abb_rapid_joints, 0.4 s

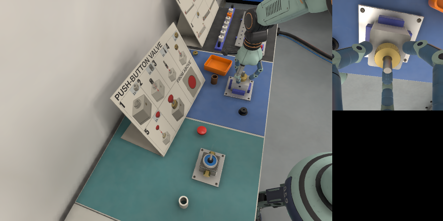R joints 66 26 104 11 46 52, 184 -447 80, 0 0 -100, -58 -82 0, 50, tips 0 -33 147, 28 16 147, -29 16 147. Torso joints 255. Base. Camera 391 218 723, 12 -59 -80, -99 -9 -8
MoveAbsJ [66.2,26.2,104.0,11.3,46.4,51.5], vmax, fine, tool0;
g_MoveTo 49.6;
Set_thumb [0.0,-32.9,146.6];
Set_index [28.3,16.2,146.6];
Set_middle [-28.8,16.1,146.7];
Set_torso [255.0];
Set_base [0.0,0.0,0.0];

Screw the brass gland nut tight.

MoveAbsJ [66.3,26.3,104.0,11.6,46.6,0.9], vmax, fine, tool0;
g_MoveTo 50.2;
Set_thumb [0.0,-33.4,146.7];
Set_index [28.4,16.2,146.5];
Set_middle [-28.9,16.0,146.7];
